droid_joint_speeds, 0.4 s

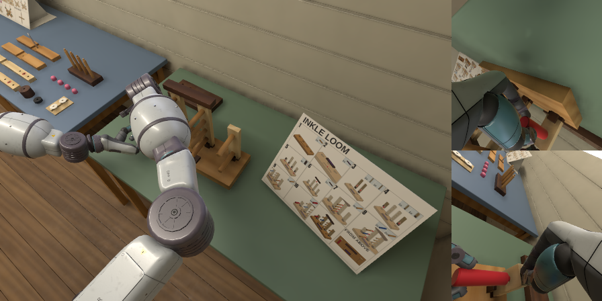R joints 131 -5 -93 72 78 -41 1, 781 423 928, 33 10 -94, 19 97 17, 0, tips 17 53 152, 25 64 155, 9 56 78. L joints 74 89 -60 134 -9 -32 -23, 683 392 874, 94 33 1, -30 81 51, 9, tips 22 -37 153, 24 -76 155, 9 -56 78. Torso joints 285. Base. Camera 526 -345 1637, 36 47 -81, 77 -64 -3

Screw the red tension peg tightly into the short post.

[0.00, 0.00, 0.00, 0.00, 0.00, 0.00, 0.00, 1.00, 0.000, 0.000, 0.000, 0.000, 0.000, 0.000, 0.000, 0.000, 0.000, 0.01, -0.02, 0.01, -0.03, 0.03, 0.01, -0.03, 1.00, -0.001, 0.020, 0.005, -0.002, -0.019, 0.007, 0.000, 0.000, 0.003, 0.000, 0.000, 0.000, 0.000]
